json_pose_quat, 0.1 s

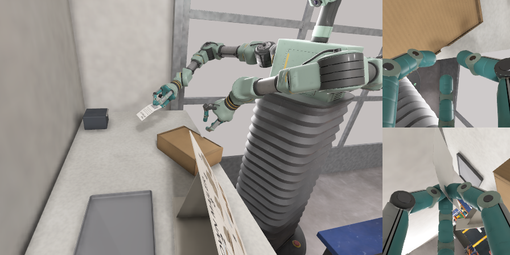R 533 -433 184, 87 36 -34, -48 77 -42, 0, tips 0 -7 146, 7 4 146, -7 3 146. L 424 -166 167, 5 -60 -80, 26 -76 59, 30, tips 0 23 146, 19 -11 146, -20 -11 147. Base. Camera 1003 422 549, -57 -69 -44, -80 60 8
{"right": {"position": [0.533, -0.433, 0.184], "rotation": [0.574, -0.342, 0.744, -0.022], "gripper": 0.000, "thumb": [0.000, -0.007, 0.146], "index": [0.007, 0.004, 0.146], "middle": [-0.007, 0.003, 0.146]}, "left": {"position": [0.424, -0.166, 0.167], "rotation": [0.319, 0.938, 0.131, -0.019], "gripper": 0.030, "thumb": [0.000, 0.023, 0.146], "index": [0.019, -0.011, 0.146], "middle": [-0.020, -0.011, 0.147]}, "base": [0.000, 0.000, 0.000]}

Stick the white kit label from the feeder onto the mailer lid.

{"right": {"position": [0.506, -0.381, 0.178], "rotation": [0.579, -0.359, 0.732, -0.006], "thumb": [0.000, -0.001, 0.144], "index": [-0.001, -0.001, 0.142], "middle": [0.000, 0.000, 0.142]}, "left": {"position": [0.458, -0.184, 0.173], "rotation": [0.308, 0.917, 0.251, -0.039], "thumb": [0.000, 0.024, 0.146], "index": [0.020, -0.012, 0.146], "middle": [-0.020, -0.011, 0.146]}}
